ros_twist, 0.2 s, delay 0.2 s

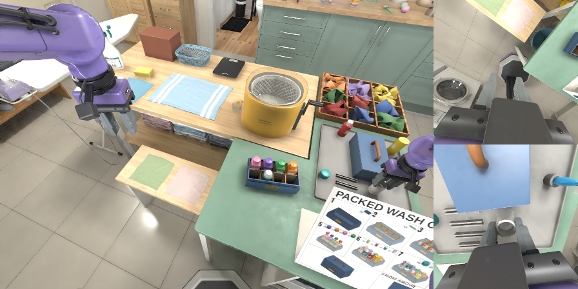R 462 -624 70, 1 -1 -100, -26 -96 0, 36. L 449 226 391, 0 -1 -100, 0 -100 1, 35. Base. Head 0 52. Camera 126 0 740, 62 0 -79, 0 -100 0

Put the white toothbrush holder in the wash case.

right_twist: {linear: {x: 0.006, y: 0.022, z: 0.133}, angular: {x: 0.02, y: 0.02, z: 0.00}}
right_gripper: {position: 0.026}
left_twist: {linear: {x: 0.000, y: 0.000, z: 0.000}, angular: {x: 0.00, y: 0.00, z: 0.00}}
left_gripper: {position: 0.035}
cmd_vel: {linear: {x: 0.000, y: 0.000}, angular: {z: 0.00}}
head: {pan: 0.00, tilt: 0.00}
